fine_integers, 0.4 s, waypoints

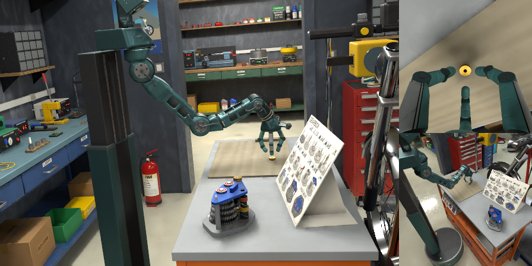R 553 270 59, 0 0 -100, -75 -66 0, 46, tips 0 -31 152, 27 15 152, -27 16 152. Base. Camera 972 -1595 633, -37 90 -24, 93 36 -9
55265,27049,5892,28614,-12878,-18,4572,0,-3136,15225,2669,1541,15238,-2710,1564,15229,0,0,0

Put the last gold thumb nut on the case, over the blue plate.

55243,27089,2476,28675,-12904,-16,4605,0,-3187,15244,2665,1584,15233,-2742,1579,15210,-5,0,1
